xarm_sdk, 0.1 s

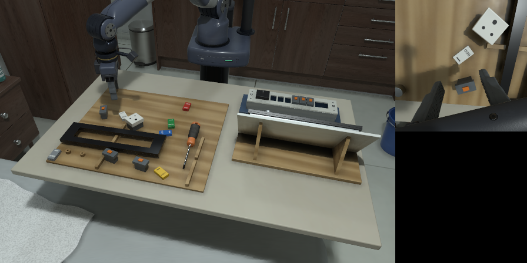R 606 -281 116, 0 1 -100, 96 28 0, 56. Base. Camera 1483 125 715, -76 -10 -64, -14 99 0
arm.set_servo_cartesian([606.2, -280.6, 115.7, -180.0, -0.4, 106.1])
arm.set_gripper_position(436)
base.move(0.0, 0.0, 0.0)

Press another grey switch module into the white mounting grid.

arm.set_servo_cartesian([614.4, -325.1, 101.3, -180.0, 0.1, 107.3])
base.move(-0.1, -0.1, 0.0)
